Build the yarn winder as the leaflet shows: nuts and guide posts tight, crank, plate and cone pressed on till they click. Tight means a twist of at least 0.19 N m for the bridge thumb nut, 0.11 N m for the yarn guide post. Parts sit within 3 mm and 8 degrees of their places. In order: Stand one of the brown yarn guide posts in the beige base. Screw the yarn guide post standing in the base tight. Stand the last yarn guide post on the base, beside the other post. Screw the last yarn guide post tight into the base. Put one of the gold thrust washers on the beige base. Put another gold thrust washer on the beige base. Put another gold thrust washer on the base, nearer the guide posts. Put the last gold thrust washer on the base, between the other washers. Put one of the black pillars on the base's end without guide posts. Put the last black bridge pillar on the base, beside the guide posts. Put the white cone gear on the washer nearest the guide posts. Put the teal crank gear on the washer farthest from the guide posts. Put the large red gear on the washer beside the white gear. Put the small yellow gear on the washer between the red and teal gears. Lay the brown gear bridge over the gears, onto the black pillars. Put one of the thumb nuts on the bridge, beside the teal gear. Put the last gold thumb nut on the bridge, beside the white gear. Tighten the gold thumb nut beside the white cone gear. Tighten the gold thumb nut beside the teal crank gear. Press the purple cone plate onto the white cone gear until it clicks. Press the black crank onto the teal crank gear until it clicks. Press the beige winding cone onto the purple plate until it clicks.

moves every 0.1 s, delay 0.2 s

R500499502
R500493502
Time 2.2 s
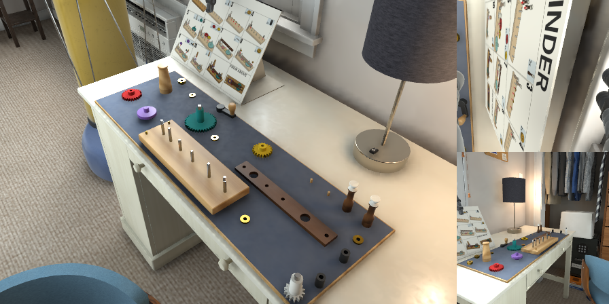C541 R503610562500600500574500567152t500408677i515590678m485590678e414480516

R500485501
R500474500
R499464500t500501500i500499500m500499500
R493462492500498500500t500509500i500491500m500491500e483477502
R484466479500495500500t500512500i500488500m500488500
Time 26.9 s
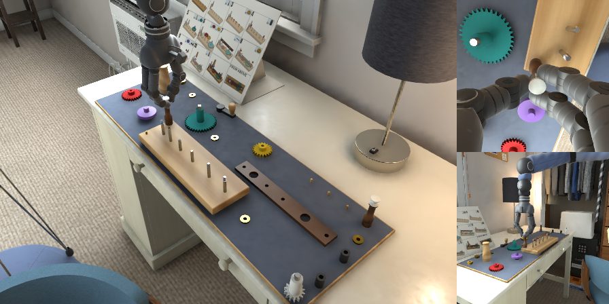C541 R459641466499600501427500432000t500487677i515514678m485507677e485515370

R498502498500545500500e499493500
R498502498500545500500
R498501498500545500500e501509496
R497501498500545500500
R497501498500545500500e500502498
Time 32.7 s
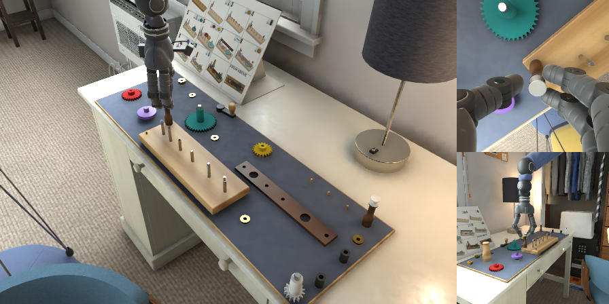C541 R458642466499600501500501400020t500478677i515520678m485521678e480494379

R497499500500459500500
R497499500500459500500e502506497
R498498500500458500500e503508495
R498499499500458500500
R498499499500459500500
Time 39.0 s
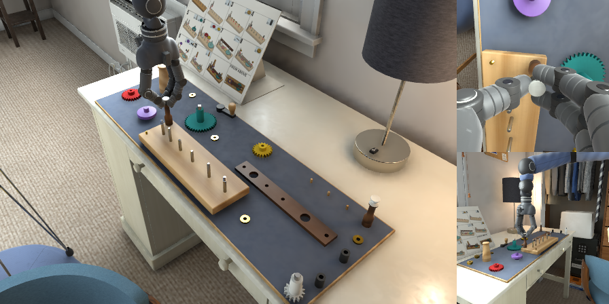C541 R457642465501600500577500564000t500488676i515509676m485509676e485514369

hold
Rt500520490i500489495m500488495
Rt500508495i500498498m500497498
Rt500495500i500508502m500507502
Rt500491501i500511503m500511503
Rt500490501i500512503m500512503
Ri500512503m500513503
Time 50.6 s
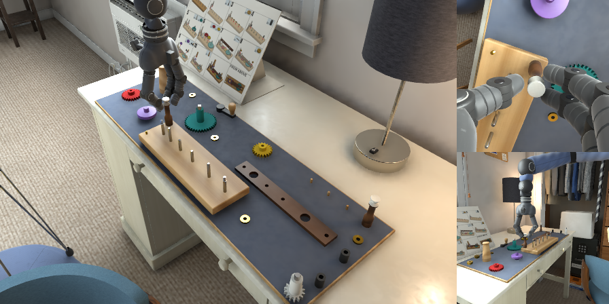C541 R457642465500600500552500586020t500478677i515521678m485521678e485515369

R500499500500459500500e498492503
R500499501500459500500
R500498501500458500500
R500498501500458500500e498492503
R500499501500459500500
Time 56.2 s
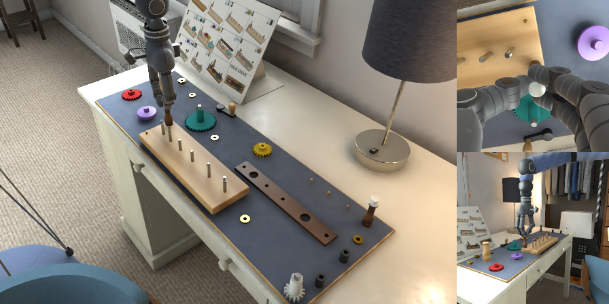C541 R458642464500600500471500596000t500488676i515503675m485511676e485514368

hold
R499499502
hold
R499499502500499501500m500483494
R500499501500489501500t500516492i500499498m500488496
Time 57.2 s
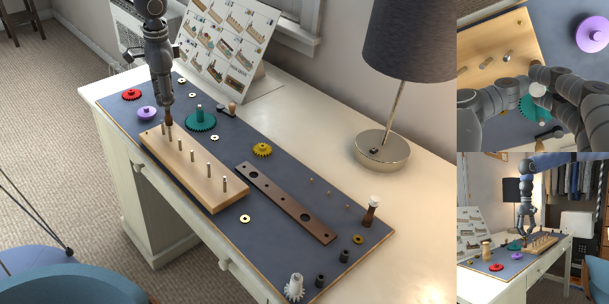C541 R458642464501600500472500596000t500486676i515504674m485510675e485513369

Rt500499500i500525506m500515504
Rt500501500i500526506m500516505
Ri500518504m500509503
Rt500501500i500497500m500497500
Ri500489498m500494498
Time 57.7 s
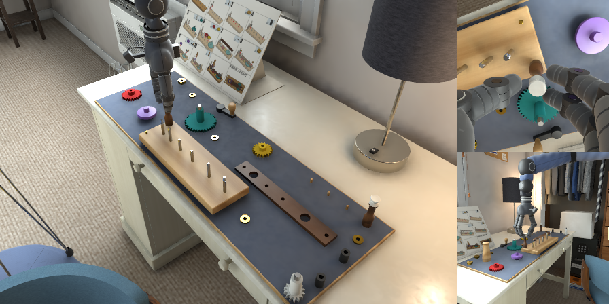C541 R458642465501600500471500596031t500476676i515531679m485528679e485514370

Ri500489498m500494498
Rm500497499
Ri500497500
hold
R499500500
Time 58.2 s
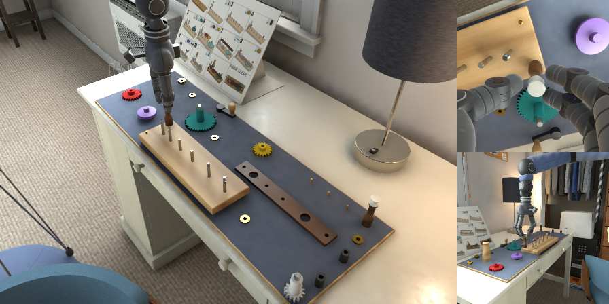C541 R458642464500600500471500596023t500477676i515522678m485522678e485514369

hold
hold
hold
R499489500
R501480498t500496500i500505500m500504500
R513477490500499500500t500493500i500507500m500507500
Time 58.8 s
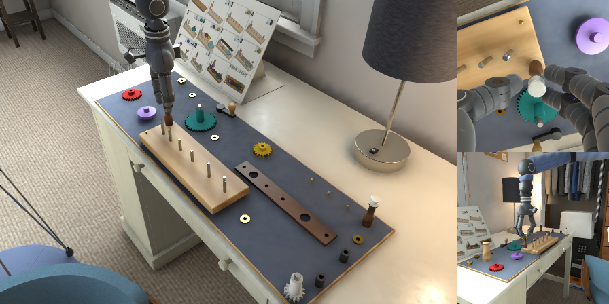C541 R458641464500600500471500596022t500477676i515522678m485522678e485513369

R526480482500498500500e496487472
R536488474500498500500
R542496470500497500500
R544501468499496500500
R545502468499496499500e496502468
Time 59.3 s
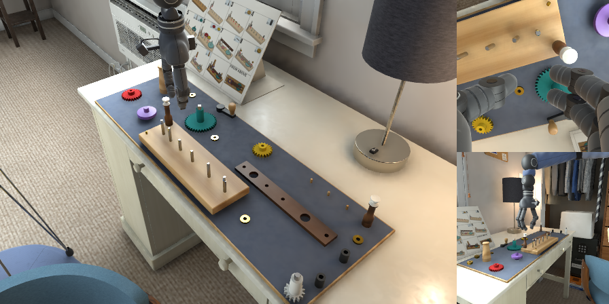C541 R471633455500600500468500595036t500470676i515528678m485529678e484508357

R545502469500497499500e495501470
R544500470500496499500e495502472
R543500469500496499500e495504475
R544500468500496499500e495504477
R544501467499495499500e496504480
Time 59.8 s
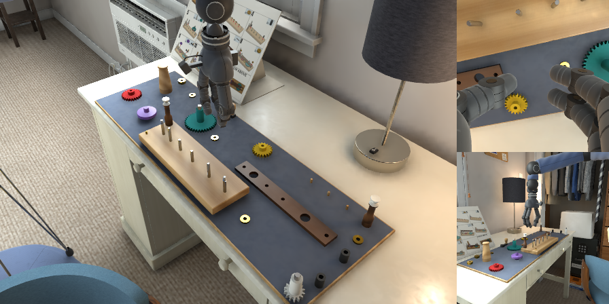C541 R496635438500600500461500592036t500470676i515528678m485529678e481509340

R544501468499495499500e496502483
R543501468500496499500e497504487
R543501468500496499500e497505487
R544500467500495499500e498504491
R544501468499495499500e499503495
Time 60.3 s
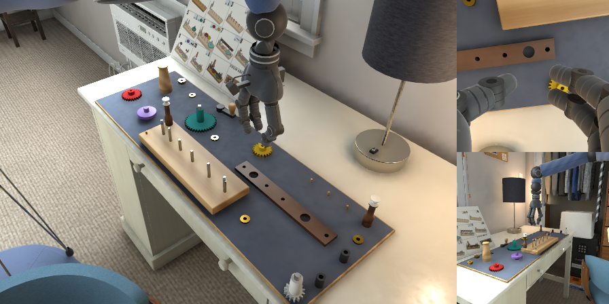C541 R520636420499600500453499589036t500470676i515528678m485529678e479510329

R545500469499496499500e501504500
R545500469499496499500e502505503
R545500469500496499500e502505504
R544500469500496498500
R544500468499496498500
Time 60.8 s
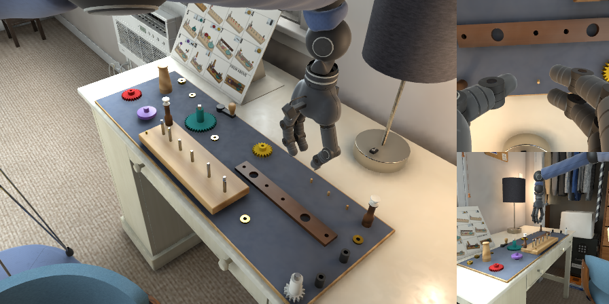C541 R545637402499600500446499584036t500470676i515528678m485529678e478511326

R544501469499496499500
R541500471500497499500e507518513
R536499474500498498500e507518513
R527500478
R519499486499499499500
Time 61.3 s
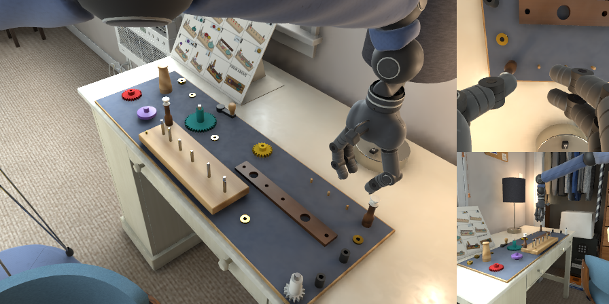C541 R569638386499600501440499580036t500470676i515528678m485529678e480515330

R509499493499499499500
hold
hold
hold
R499506501
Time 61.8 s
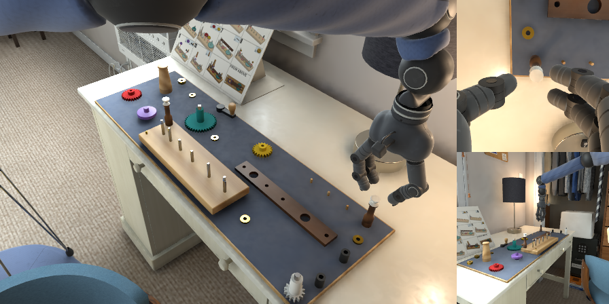C541 R577639380500600500439500579036t500470676i515528678m485529678e481518334

R499515501
R498519501
R498517502
R498511502
R498506501
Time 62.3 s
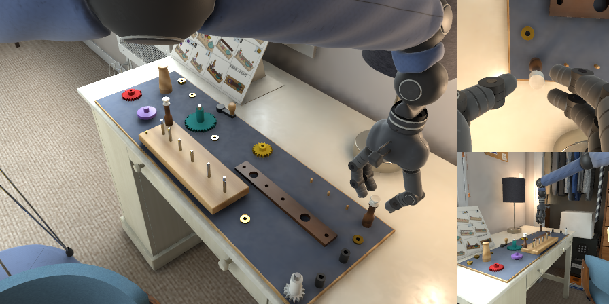C541 R577646380500600500439500579036t500470676i515528678m485529678e482521335

R497503500
R498502500
hold
hold
Rt500504500i500495500m500496500
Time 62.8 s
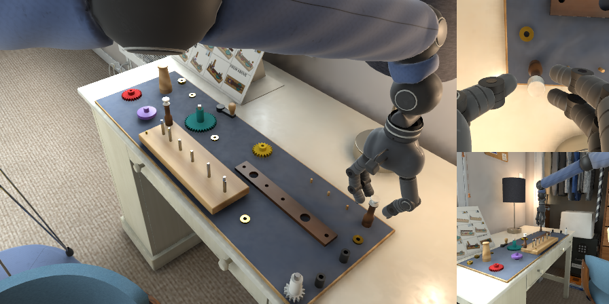C541 R577649380500600500439500579036t500470676i515528678m485529678e483524335

Rt500505500
Ri500495500m500496500
R498498500t500505500i500494500m500496500
Rt500505500i500495500m500496500
Rt500505500i500494500m500496500
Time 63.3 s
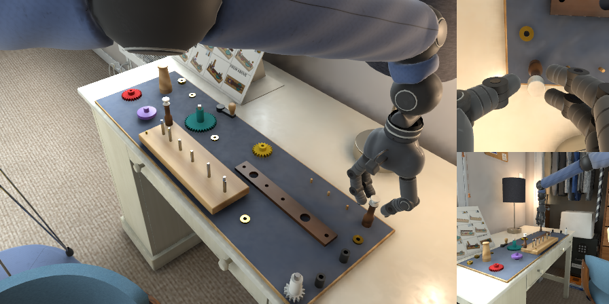C541 R577649380501600500439500579026t500475676i515523678m485524678e483524335

Rt500505500i500494500m500496500
Rt500505500i500494500m500496500
Rt500505500i500494500m500496500
Rt500505500i500494500m500496500
Rt500505500i500494499m500496500
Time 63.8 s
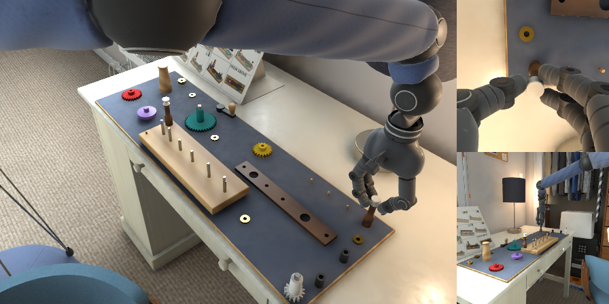C541 R577649380501600500439500579011t500483676i515514678m485518678e483524335

R499495500t500499500i500494499m500501500
R499491500t500503499i500498499m500498499
R498486500t500506497i500498498m500495498
R498484500t500507497i500497498
R499488500t500506498i500496499m500494499
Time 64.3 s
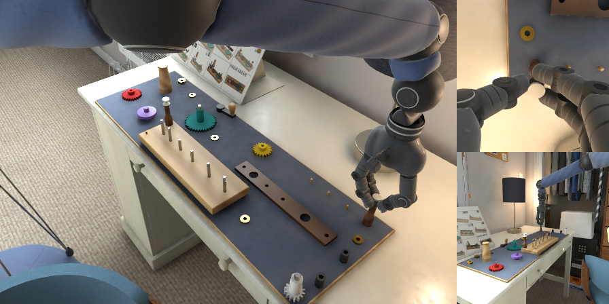C541 R577647380501600500439500579005t500485677i515509678m485517678e482523335

R499494500t500502499i500499500m500496499
Rt500501500
Rt500502499
R497497502500499500500t500504499m500495498
R491491505500496500500
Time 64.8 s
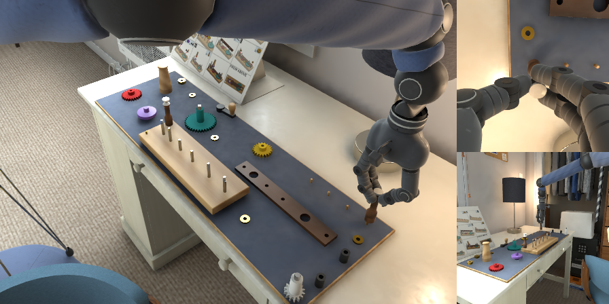C541 R577644380501600500439500579002t500487676i515507677m485516678e482521334

R482486509500490500500i500499500
R470486516500482500500e495487489
R459490522500474500500
R452492526501467501500e494496483
R451493526501463501500t500504498m500494498
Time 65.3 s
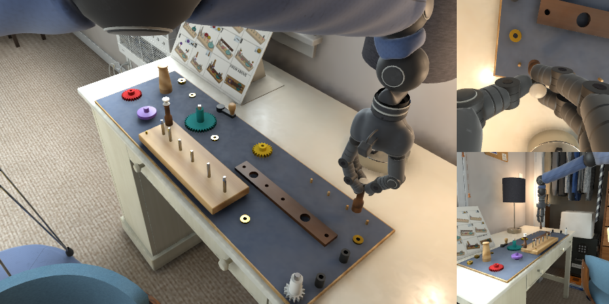C541 R568640385501600500424501566001t500488676i515507677m485516678e480517330

R453494526501461501500t500505498i500498499m500493498
R455494525500460501500
R456494524500460501500t500506498i500497499
R458493524501460502500e499496499
R459494522501460502500e500502498
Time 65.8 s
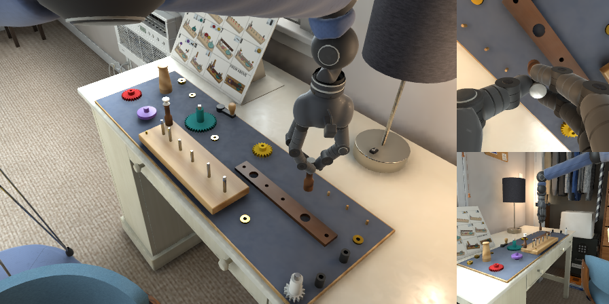C541 R541637400501600501400501493000t500488676i515506677m485516678e476510321

R460495520500460502500m500492497
R461495520500461501500
R463493521500461501500
R463493521500460502500
R463494521500460502500e502489514
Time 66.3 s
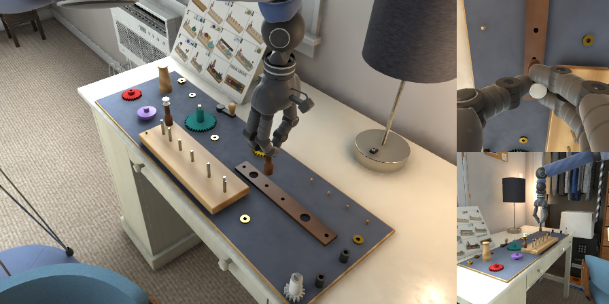C541 R520634411499600500431499427000t500488676i515505676m485516678e475506321

R463495520500461501500e501487514
R463493520500461501500e501487515
R462493520500461501500e502490517
R462494521500460501500e502489518
R462495521500460501500e502489520
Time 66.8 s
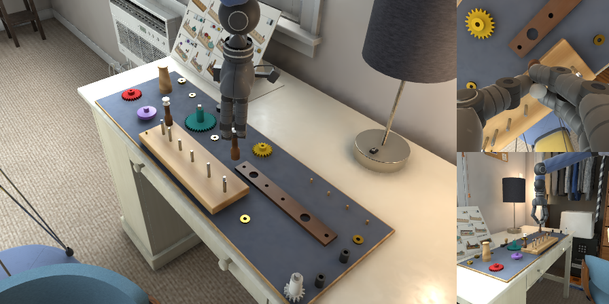C541 R501632422498600498499498400000t500488676i515505676m485516678e476499329

R461494521499461501500e503493520
R460493522499461501500e506505516
R459494523500461501500
R459495523500461501500
R458494524499460500500
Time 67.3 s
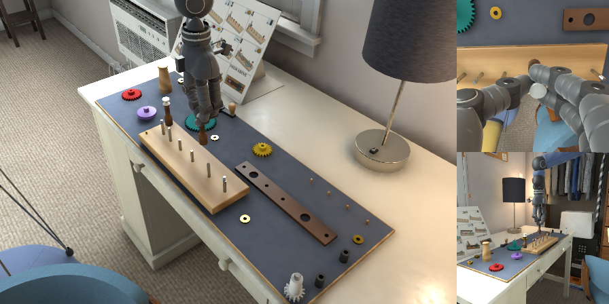C541 R482629432499600496562497421000t500488676i515505676m485516678e477496338

R455494525499460500500
R452495526500461500500e501490533
R451497526500464501500i500500501m500491497e500490537
R452501526500467501500e500494541
R460511522500473500500
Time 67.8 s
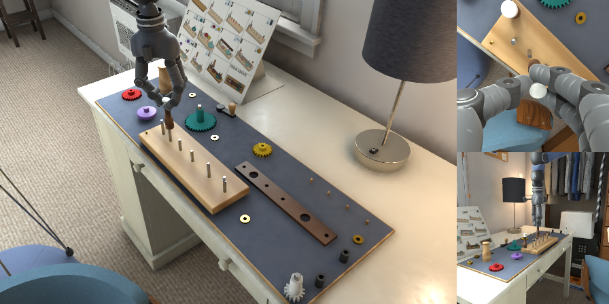C541 R459627446503600495599496483000t500488676i515505676m485516678e478491355

R470519516500482500500
R482521509500491501500
R493517504
R498510500t500503499i500502500m500493498
hold
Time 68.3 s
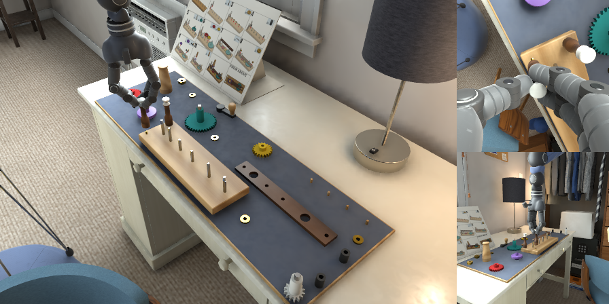C541 R443636454504600496598496519000t500488676i515505677m485516678e480494375

Rm500493497
Ri500501500
R498499501
R498502501
R497504501
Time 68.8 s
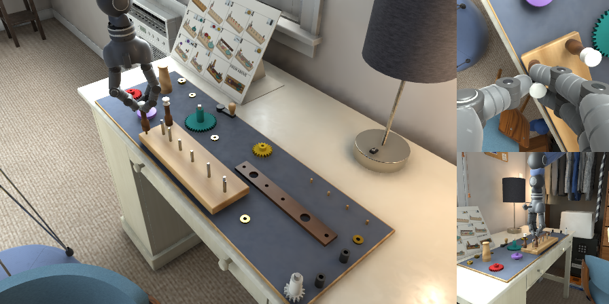C541 R443637454504600496598497519000t500488676i515506677m485516678e480494375

R498505501
R498504501
R498505500
R498506500
hold
